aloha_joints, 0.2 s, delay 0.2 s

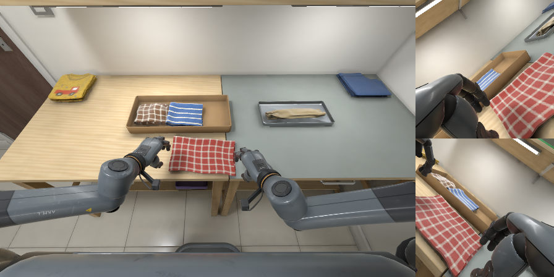R joints 46 77 -106 136 -34 -60 114, 399 -119 97, 31 11 -94, 92 23 33, 42, tips 17 18 124, 26 76 124, 6 76 125, -13 40 67. L joints 26 81 -78 132 -26 -45 103, 444 162 98, 29 -10 -95, -92 23 -30, 42, tips 17 -18 124, 26 -76 125, 6 -76 125, -13 -41 66. Torso joints 688. Base. Head 0 54. Camera 123 0 652, 58 0 -81, 0 -100 0
[0.449, 1.418, -1.365, 2.307, -0.451, -0.788, 1.792, 0.44, 0.017, -0.018, 0.124, 0.026, -0.076, 0.125, 0.006, -0.076, 0.125, -0.013, -0.041, 0.066, 0.795, 1.335, -1.846, 2.380, -0.593, -1.044, 1.990, 0.43, 0.017, 0.018, 0.124, 0.026, 0.076, 0.124, 0.006, 0.076, 0.125, -0.013, 0.040, 0.067, 0.688, 0.000, 0.000, 0.000, -0.001, 0.949]

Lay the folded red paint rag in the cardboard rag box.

[0.646, 1.450, -1.427, 2.245, -0.194, -0.518, 1.531, 0.46, 0.017, -0.017, 0.124, 0.026, -0.077, 0.125, 0.006, -0.076, 0.125, -0.013, -0.041, 0.067, 0.924, 1.416, -1.869, 2.350, -0.555, -0.725, 1.896, 0.46, 0.017, 0.017, 0.124, 0.026, 0.077, 0.124, 0.006, 0.077, 0.125, -0.013, 0.040, 0.067, 0.687, 0.000, 0.000, 0.000, -0.001, 0.949]
